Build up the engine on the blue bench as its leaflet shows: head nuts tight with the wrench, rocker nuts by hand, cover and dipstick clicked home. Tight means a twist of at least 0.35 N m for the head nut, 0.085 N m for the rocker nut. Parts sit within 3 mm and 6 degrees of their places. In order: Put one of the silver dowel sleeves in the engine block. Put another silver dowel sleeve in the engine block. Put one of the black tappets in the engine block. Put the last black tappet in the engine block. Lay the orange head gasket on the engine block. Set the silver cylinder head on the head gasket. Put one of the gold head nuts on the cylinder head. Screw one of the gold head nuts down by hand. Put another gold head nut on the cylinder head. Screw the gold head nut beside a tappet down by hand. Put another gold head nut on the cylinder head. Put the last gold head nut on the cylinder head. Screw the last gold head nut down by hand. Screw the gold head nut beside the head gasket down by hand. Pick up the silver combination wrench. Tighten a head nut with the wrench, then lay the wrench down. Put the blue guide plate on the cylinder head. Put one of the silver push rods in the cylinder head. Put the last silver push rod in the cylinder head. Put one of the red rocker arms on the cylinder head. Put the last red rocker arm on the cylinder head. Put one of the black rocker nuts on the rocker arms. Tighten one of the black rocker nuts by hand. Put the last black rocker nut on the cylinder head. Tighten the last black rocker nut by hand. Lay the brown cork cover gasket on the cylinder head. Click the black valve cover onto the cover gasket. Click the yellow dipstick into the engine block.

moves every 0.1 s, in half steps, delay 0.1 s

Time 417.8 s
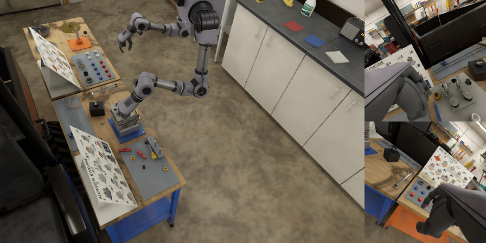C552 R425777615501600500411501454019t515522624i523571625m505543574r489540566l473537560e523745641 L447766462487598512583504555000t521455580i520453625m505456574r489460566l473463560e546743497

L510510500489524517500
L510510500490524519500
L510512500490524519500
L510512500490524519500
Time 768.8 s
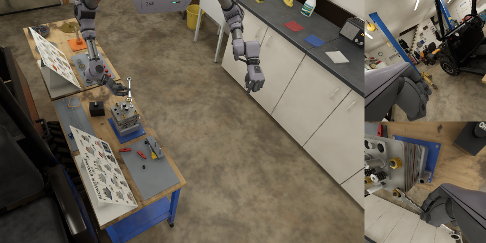C552 R444776518599505511496600492002t516545623i522562625m505561626r488542557l472540552e389682563 L604721471496594465481534592000t521456580i520453625m505456574r489460566l473463560e590684591

R502494518
R501490514
R501488514
R501490512
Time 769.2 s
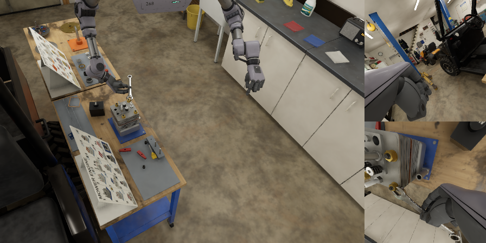C552 R444775521599505511496600492002t516545623i522563625m505561626r488542557l472540552e388680566 L604721471496594465481534592000t521456580i520453625m505456574r489460566l473463560e590684591

R500492508
R499494506
hold
hold
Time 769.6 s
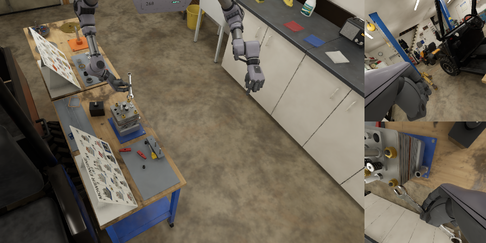C552 R444774523599505511496600492002t516545623i522563625m505561626r488542557l472540552e388678567 L604721471496594465481534592000t521456580i520453625m505456574r489460566l473463560e590684591

hold
R502484508t499503498i500497499
R503466516
R505446525500498502500
